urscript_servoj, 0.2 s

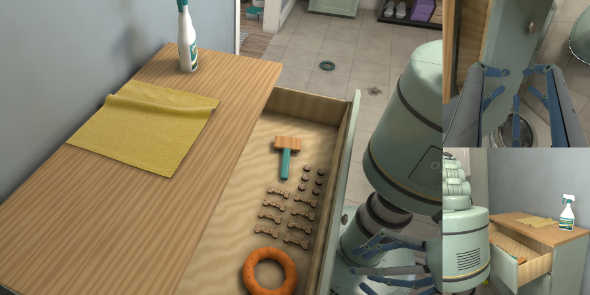R joints 3 22 -33 27 -1 10 1, 365 -126 827, 0 -68 -74, 58 60 -55, 55, tips 0 -33 192, 31 -10 192, 20 28 191, -20 27 191, -32 -10 191. Torso joints 227. Camera 703 -298 1484, -62 -27 -74, -38 93 -3
servoj([0.0519, 0.3799, -0.5816, 0.4725, -0.0239, 0.1674, 0.0161])
rq_move(178)
set_thumb([0.000, -0.033, 0.192])
set_index([0.031, -0.010, 0.192])
set_middle([0.020, 0.028, 0.191])
set_ring([-0.020, 0.027, 0.191])
set_little([-0.032, -0.010, 0.191])
set_torso([0.227])

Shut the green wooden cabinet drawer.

servoj([0.1186, 0.4014, -0.6018, 0.4584, -0.1242, 0.1669, 0.1261])
set_index([0.031, -0.010, 0.191])
set_middle([0.020, 0.027, 0.191])
set_ring([-0.020, 0.028, 0.191])
